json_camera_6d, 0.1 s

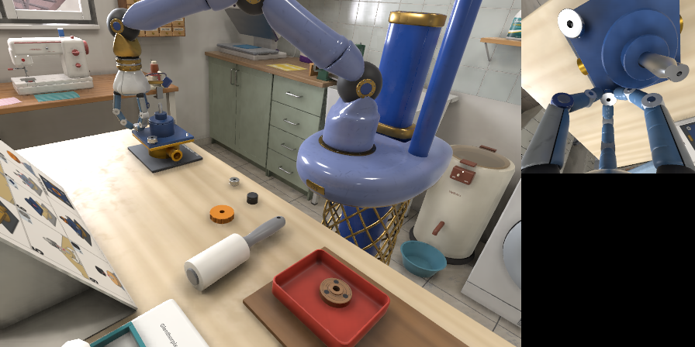R -345 -139 880, -6 88 48, -23 45 -86, 19, tips 0 -17 146, 16 9 146, -15 8 146. Base. Camera 410, 6 -88 -48
{"arm": {"position": [-0.345, -0.139, 0.880], "rotation": [0.971, 0.161, -0.175, -0.230, 0.453, -0.861], "gripper": 0.019, "thumb": [0.000, -0.017, 0.146], "index": [0.016, 0.009, 0.146], "middle": [-0.015, 0.008, 0.146]}, "base": [0.000, 0.000, 0.000]}

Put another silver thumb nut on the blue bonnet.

{"arm": {"position": [-0.344, -0.140, 0.880], "rotation": [0.971, 0.160, -0.175, -0.230, 0.453, -0.861], "gripper": 0.004, "thumb": [0.000, -0.006, 0.140], "index": [0.002, -0.001, 0.138], "middle": [-0.002, 0.001, 0.140]}, "base": [0.000, 0.000, 0.000]}
